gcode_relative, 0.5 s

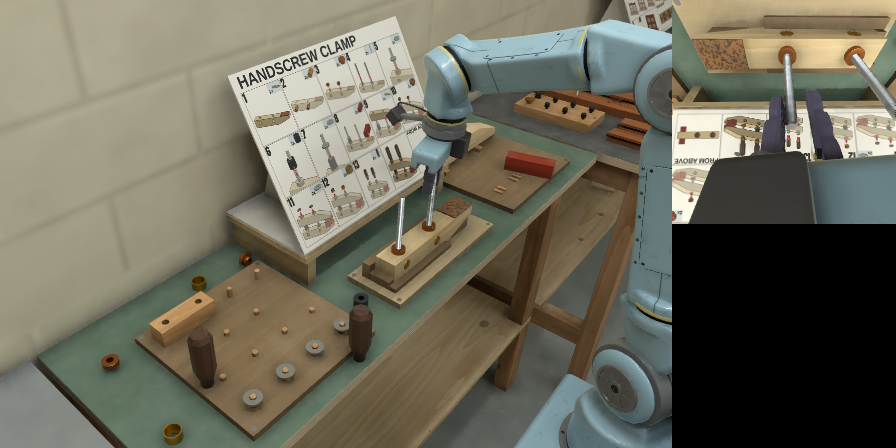R 464 -51 149, 7 2 -100, -22 97 0, 20. Base. Camera 15 722 665, 53 -62 -57, -76 -65 0

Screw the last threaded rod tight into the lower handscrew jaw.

G91 G1 X4.8 Y7.2 Z0.0 A-0.4 B0.8 C52.4 S20.4
